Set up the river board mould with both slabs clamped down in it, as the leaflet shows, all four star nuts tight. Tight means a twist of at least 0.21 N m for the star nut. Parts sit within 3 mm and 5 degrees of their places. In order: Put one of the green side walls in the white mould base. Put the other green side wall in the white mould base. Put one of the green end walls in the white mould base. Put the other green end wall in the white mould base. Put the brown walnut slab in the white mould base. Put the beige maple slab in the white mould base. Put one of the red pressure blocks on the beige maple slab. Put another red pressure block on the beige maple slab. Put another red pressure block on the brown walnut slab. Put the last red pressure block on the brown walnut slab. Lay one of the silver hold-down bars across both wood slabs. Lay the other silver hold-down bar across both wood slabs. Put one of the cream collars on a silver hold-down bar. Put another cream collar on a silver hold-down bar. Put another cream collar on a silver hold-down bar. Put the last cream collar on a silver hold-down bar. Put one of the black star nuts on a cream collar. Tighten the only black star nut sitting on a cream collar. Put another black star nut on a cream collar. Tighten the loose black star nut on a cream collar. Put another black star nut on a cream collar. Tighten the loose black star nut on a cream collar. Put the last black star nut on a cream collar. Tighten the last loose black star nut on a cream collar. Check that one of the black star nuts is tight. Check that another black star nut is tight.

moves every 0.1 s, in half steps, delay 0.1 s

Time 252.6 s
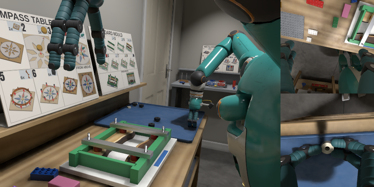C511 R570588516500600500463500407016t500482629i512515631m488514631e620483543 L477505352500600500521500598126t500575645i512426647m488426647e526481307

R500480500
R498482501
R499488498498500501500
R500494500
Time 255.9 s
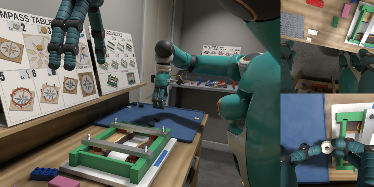C511 R522557474500600500463500407016t500482629i512515631m488514631e562514535 L477505352500600500521500598126t500575645i512426647m488426647e526481307

R435502439
R435502439e442496440
R435500439e448474439
R436500441
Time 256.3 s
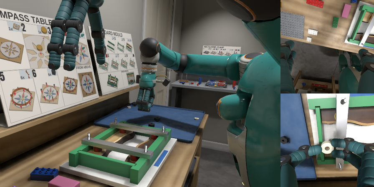C511 R508557461500600500463500407016t500482629i512515631m488514631e548513522 L477505352500600500521500598126t500575645i512426647m488426647e526481307

R437498442
R434500442
R432498442
R433498444
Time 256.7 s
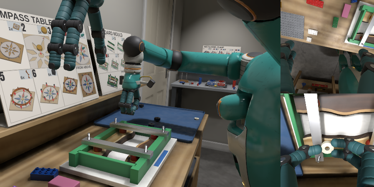C511 R493557448501600500463500407016t500482629i512515631m488514631e537511506 L477505352500600500521500598126t500575645i512426647m488426647e526481307

R435498443
R433500440
R434500437
R439502442
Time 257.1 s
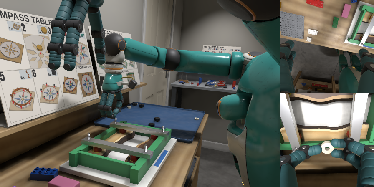C511 R478557435501600500463500407016t500482629i512515631m488514631e530509486 L477505352500600500521500598126t500575645i512426647m488426647e526481307

R444506452
R455516460
R468530472
R480536483
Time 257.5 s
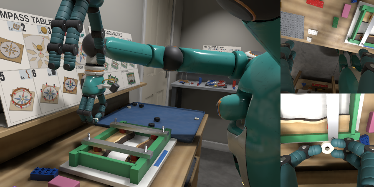C511 R466558424501600500463500407016t500482629i512515631m488514631e529507463 L477505352500600500521500598126t500575645i512426647m488426647e526481307

R491528491
R497516499
hold
hold
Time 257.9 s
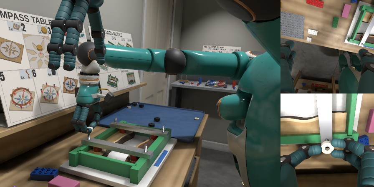C511 R464564421500600500463500407016t500482629i512515631m488514631e530510456 L477505352500600500521500598126t500575645i512426647m488426647e526481307

hold
R498502501
R499504503
hold
R499502503
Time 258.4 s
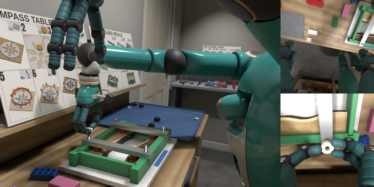C511 R464565422500600500463500407016t500482629i512515631m488514631e530510456 L477505352500600500521500598126t500575645i512426647m488426647e526481307

R499502503
R499504503
hold
hold
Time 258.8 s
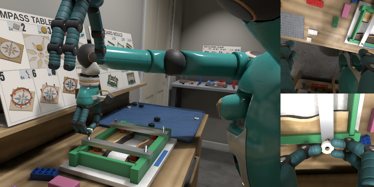C511 R463566422500600500463500407016t500482629i512515631m488514631e530511457 L477505352500600500521500598126t500575645i512426647m488426647e526481307

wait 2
R501502497
hold
R499504498
R498504501
